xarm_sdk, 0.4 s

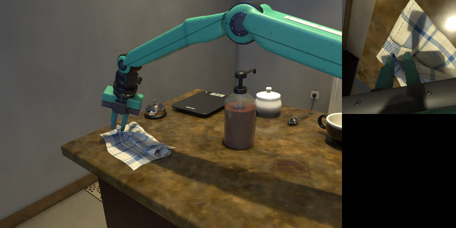R 722 97 1034, 37 5 -93, -73 -60 -32, 19. Camera 38 559 1386, 65 -66 -37, -73 -68 -7
arm.set_servo_cartesian([722.3, 96.6, 1034.4, -160.7, -10.9, -54.0])
arm.set_gripper_position(148)

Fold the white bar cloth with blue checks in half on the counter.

arm.set_servo_cartesian([724.5, 97.3, 1045.9, -159.8, -11.7, -53.8])
arm.set_gripper_position(568)
